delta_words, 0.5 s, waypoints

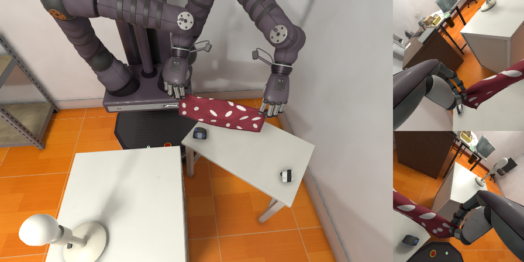R -48 579 575, 1 100 4, -25 5 -97, 0, tips 16 24 139, 21 39 139, 7 39 139, -12 42 136, -27 45 120. L 248 578 498, 1 100 5, 25 -5 97, 0, tips 14 -30 140, 22 -45 142, 2 -43 140, -12 -42 136, -27 -44 121. Camera 1381, 1 82 58, 100 -1 0

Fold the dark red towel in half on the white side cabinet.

R left 134 up 41 near 47 tipaway 2 ccw 7 close 1t503537486i496484490m498493495r500500500l500500500 L left 126 up 40 near 8 tipaway 2 ccw 7t506457480i496524487m503511494r500499500l500499500
